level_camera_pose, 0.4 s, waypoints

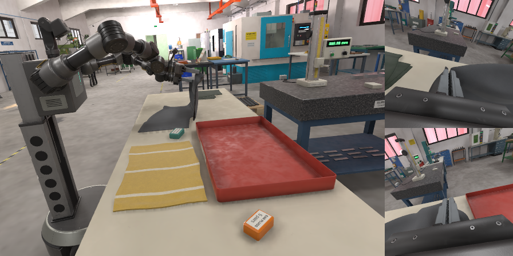R 14 147 1244, 96 26 9, 10 0 -100, 3. L -33 247 1610, 96 26 9, 10 0 -100, 5. Base. Camera 444, -2 35 94, 100 7 0
R504537561596526509510500400003 L492562652596526509510500400005 B500500500

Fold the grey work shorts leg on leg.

R496544561596526509510500400002 L484569652596526509510500400000
